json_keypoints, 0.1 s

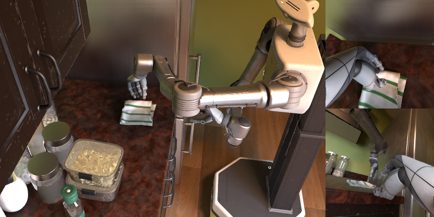R 448 125 962, 90 -4 -43, 39 -37 85, 15, tips 15 29 134, 16 73 136, 7 47 80, -11 43 71. L 690 43 980, -21 17 -96, -70 66 27, 25, tips 15 -30 134, 25 -71 135, 7 -71 135, -11 -72 131. Camera 415 1296 2099, 10 -72 -69, -99 -14 1
{"right": {"points": [339.3, 129.1, 1012.8, 441.0, 131.4, 946.8, 454.5, 118.5, 976.4], "thumb": [15.0, 28.8, 134.4], "index": [16.4, 73.1, 135.6], "middle": [6.8, 46.8, 80.2], "ring": [-10.8, 43.4, 71.0]}, "left": {"points": [714.8, 22.4, 1096.0, 673.9, 58.1, 986.6, 705.2, 28.4, 974.4], "thumb": [15.2, -30.1, 134.4], "index": [25.1, -71.1, 135.3], "middle": [6.5, -71.2, 135.5], "ring": [-11.2, -71.9, 131.2]}}

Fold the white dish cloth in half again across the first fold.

{"right": {"points": [339.4, 129.1, 1012.8, 441.0, 131.4, 946.7, 454.6, 118.4, 976.6], "thumb": [15.3, 28.8, 134.5], "index": [16.3, 72.8, 135.6], "middle": [6.7, 46.5, 80.3], "ring": [-10.9, 43.4, 71.1]}, "left": {"points": [705.5, 17.1, 1095.2, 670.5, 57.8, 985.5, 697.1, 23.1, 973.5], "thumb": [15.3, -29.9, 134.4], "index": [25.1, -71.2, 135.4], "middle": [6.7, -71.3, 135.8], "ring": [-11.1, -72.0, 131.2]}}
